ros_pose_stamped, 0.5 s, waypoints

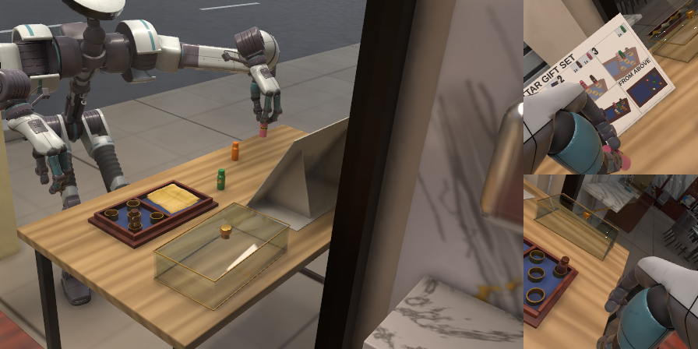R 787 -343 163, 0 0 -100, 96 29 0, 38, tips 21 29 153, 30 87 154, 5 87 154. L 689 370 194, 0 0 -100, -99 -11 0, 8, tips 22 -42 153, 30 -66 154, 6 -74 155. Camera 2057 -652 803, -72 54 -43, 57 82 7
right_pose: {position: {x: 0.7871, y: -0.3433, z: 0.1632}, orientation: {x: 0.594, y: 0.804, z: 0.002, w: 0.001}}
right_gripper: {position: 0.0375}
right_thumb: {thumb_x: 0.0212, thumb_y: 0.0293, thumb_z: 0.1533}
right_index: {index_x: 0.0301, index_y: 0.0872, index_z: 0.1544}
right_middle: {middle_x: 0.0054, middle_y: 0.0872, middle_z: 0.1540}
left_pose: {position: {x: 0.6895, y: 0.3699, z: 0.1938}, orientation: {x: 0.744, y: -0.668, z: 0.000, w: 0.001}}
left_gripper: {position: 0.0078}
left_thumb: {thumb_x: 0.0219, thumb_y: -0.0417, thumb_z: 0.1531}
left_index: {index_x: 0.0299, index_y: -0.0658, index_z: 0.1536}
left_middle: {middle_x: 0.0058, middle_y: -0.0739, middle_z: 0.1549}

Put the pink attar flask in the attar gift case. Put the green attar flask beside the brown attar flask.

right_pose: {position: {x: 0.7872, y: -0.3432, z: 0.1631}, orientation: {x: 0.594, y: 0.804, z: 0.002, w: 0.001}}
right_thumb: {thumb_x: 0.0214, thumb_y: 0.0286, thumb_z: 0.1532}
right_index: {index_x: 0.0301, index_y: 0.0879, index_z: 0.1543}
left_pose: {position: {x: 0.7580, y: 0.1853, z: 0.1937}, orientation: {x: 0.727, y: -0.687, z: 0.001, w: -0.003}}
left_gripper: {position: 0.0000}
left_thumb: {thumb_x: 0.0210, thumb_y: -0.0494, thumb_z: 0.1508}
left_index: {index_x: 0.0297, index_y: -0.0637, index_z: 0.1533}
left_middle: {middle_x: 0.0065, middle_y: -0.0665, middle_z: 0.1513}
